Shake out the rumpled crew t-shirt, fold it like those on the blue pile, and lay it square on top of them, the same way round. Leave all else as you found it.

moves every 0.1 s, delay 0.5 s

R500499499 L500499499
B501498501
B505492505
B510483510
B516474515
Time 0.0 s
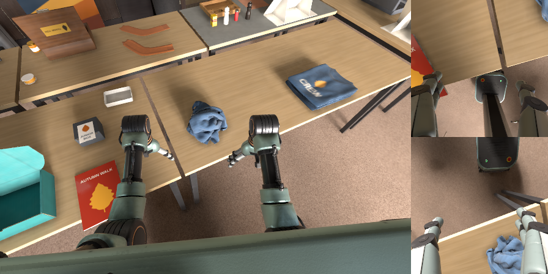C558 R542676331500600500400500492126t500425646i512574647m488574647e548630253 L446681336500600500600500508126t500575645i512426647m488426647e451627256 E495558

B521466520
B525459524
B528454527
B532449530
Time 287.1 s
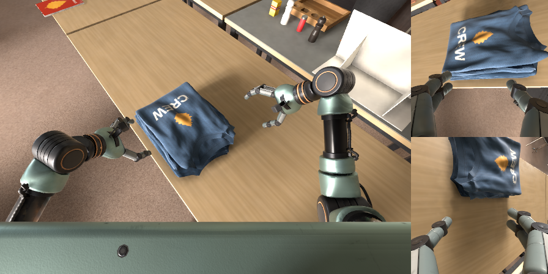C561 R544632350447580528448444565099t500441645i512557647m488557646e580623264 L445635324534576556556531423098t500558646i512443647m488443647e393614223 E500560

R514494508503501502500t500493500i500507500m500507500 L479494513504498508500t500507500i500493500m500494500
R515494508t500498500i500502500m500502500 L479494513504498508500t500503500i500497500m500497500
R516494508503500501500t500494500i500507500m500507500 L479493514504498508500t500506500i500494500m500494500
R515494508503500501500t500495500 L480493513504498507500
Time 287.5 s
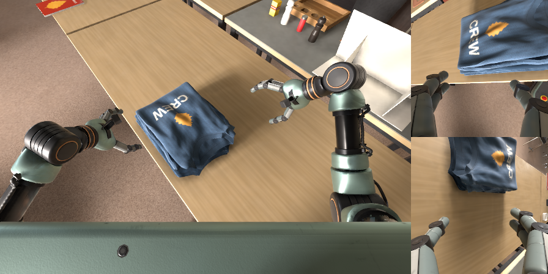C561 R550629353446579531450441563110t500436646i512563647m488563647e587620265 L436633331525576560553541426110t500564646i512437647m488437647e387610228 E500560

R509496505t500496500 L487495508
L495498502501500502500
hold
hold
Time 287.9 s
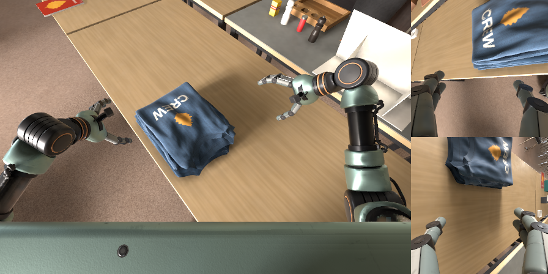C561 R557626357445576534451438561123t500430646i512569647m488569647e594617266 L426631338514575564549551429124t500571646i512430647m488430647e382606232 E500560

hold
hold
hold
hold
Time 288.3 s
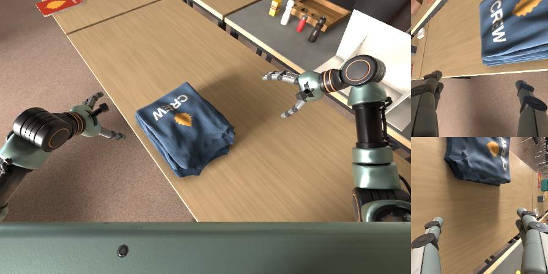C561 R560625359444575536452436560126t500425646i512574647m488574647e597615266 L421630341509574567547556431126t500575646i512426647m488426647e380604233 E500560

hold
hold
hold
hold
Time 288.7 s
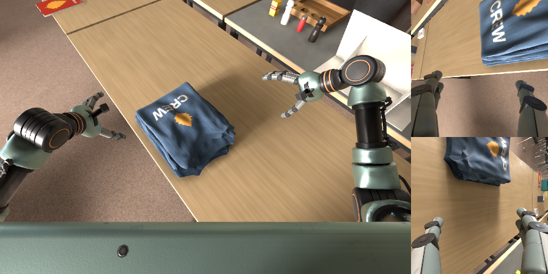C561 R560625359444575536452436560126t500425646i512574647m488574647e597615266 L421630341509574567547556432126t500575646i512426647m488426647e380604233 E500560

hold
hold
hold
hold
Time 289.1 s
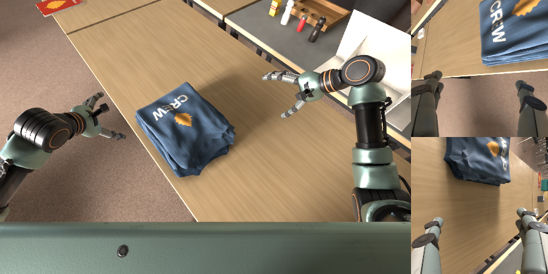C561 R560625359444575536452436560126t500425646i512574647m488574647e597615266 L422630341509574567547556432126t500575646i512426647m488426647e380604233 E500560

done
